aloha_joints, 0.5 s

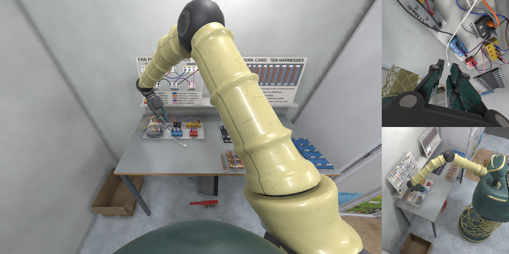R joints 128 -4 21 77 -24 -82 17, 780 -68 161, -37 -31 -87, 26 -94 23, 17. Torso joints 580. Base. Head -18 40. Camera 131 -26 638, 73 -24 -64, -31 -95 0
[2.232, -0.068, 0.375, 1.343, -0.423, -1.438, 0.300, 0.15, 0.580, 0.000, 0.000, 0.000, -0.315, 0.699]

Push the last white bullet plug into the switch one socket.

[2.100, -0.081, 0.337, 1.370, -0.560, -1.765, -0.051, 0.36, 0.580, 0.000, 0.000, 0.000, -0.315, 0.699]
